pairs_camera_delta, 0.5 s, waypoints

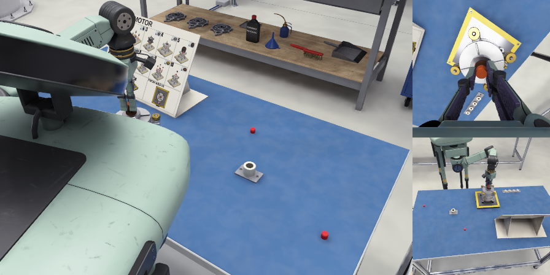R -218 -101 1111, 1 79 61, -9 61 -79, 20. Base. Camera 796, 0 -79 -61

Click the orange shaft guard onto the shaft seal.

position x=+0 y=+0 z=+0 rotation rx=-0.3 ry=+0.5 rz=+0.2 grip=+12 | base forward=+0 left=+0 turn_left=+0.0
